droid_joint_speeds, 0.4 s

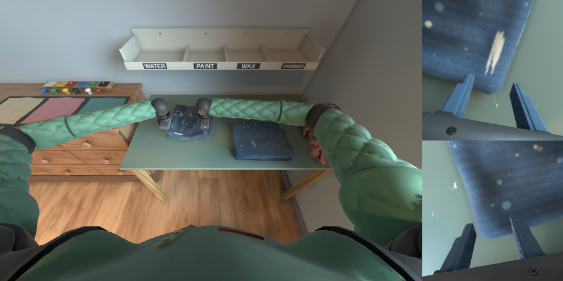R joints 69 26 -90 102 61 -83 -12, 723 37 829, 15 0 -99, 99 0 15, 48. L joints 63 53 -82 111 62 -78 -30, 717 250 830, 15 0 -99, -99 0 -15, 50. Torso joints 729. Base. Head 0 52. Camera 139 3 1480, 61 0 -79, 0 -100 0

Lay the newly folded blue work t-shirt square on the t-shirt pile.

[-0.06, -0.01, -0.03, -0.02, -0.05, 0.04, 0.01, 0.52, -0.06, -0.01, -0.02, -0.02, -0.06, 0.05, 0.01, 0.54, 0.000, 0.000, 0.000, 0.000, 0.00, 0.00]
